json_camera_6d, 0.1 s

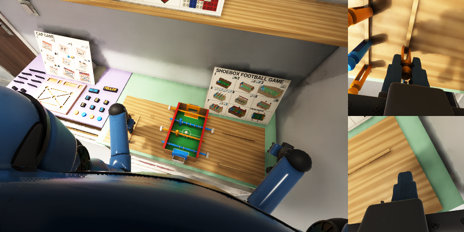R 479 162 740, 28 6 96, 83 49 -27, 0. L -264 83 926, 0 48 88, 96 24 -13, 17. Base. Camera 923, 0 -48 -88
{"right": {"position": [0.479, 0.162, 0.740], "rotation": [0.484, -0.870, -0.094, 0.828, 0.490, -0.274], "gripper": 0.000}, "left": {"position": [-0.264, 0.083, 0.926], "rotation": [0.276, -0.845, 0.459, 0.961, 0.242, -0.132], "gripper": 0.017}, "base": [0.000, 0.000, 0.000]}

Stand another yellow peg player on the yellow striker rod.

{"right": {"position": [0.479, 0.162, 0.740], "rotation": [0.484, -0.870, -0.094, 0.828, 0.490, -0.274], "gripper": 0.000}, "left": {"position": [-0.264, 0.082, 0.924], "rotation": [0.277, -0.844, 0.459, 0.961, 0.244, -0.132], "gripper": 0.000}, "base": [0.000, 0.000, 0.000]}
